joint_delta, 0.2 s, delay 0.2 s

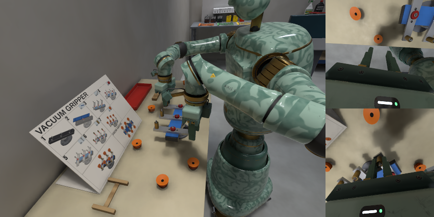R joints 94 4 -83 86 -136 118 73, 469 40 105, 1 0 -100, -54 -84 0, 16. L joints 130 82 -106 128 143 -120 66, 363 356 181, 0 -1 -100, -37 -93 1, 38. Torso joints 285. Base. Camera 418 788 566, 8 -83 -55, -100 -5 -7

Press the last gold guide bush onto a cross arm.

R504499499501502504500484 L500500500501500500500500
